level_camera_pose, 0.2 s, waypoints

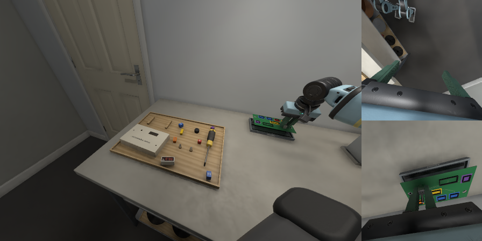R 504 359 457, 6 97 25, -93 -3 36, 14. L -417 213 -28, 0 100 0, -91 0 -42, 110. Base. Head -25 36. Camera 422, 0 59 81, 100 0 0
R626590364506597525407497536014 L396553243500600500409500458110 B500500500 E500500

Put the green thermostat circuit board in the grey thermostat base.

R626590364506597525407497536000
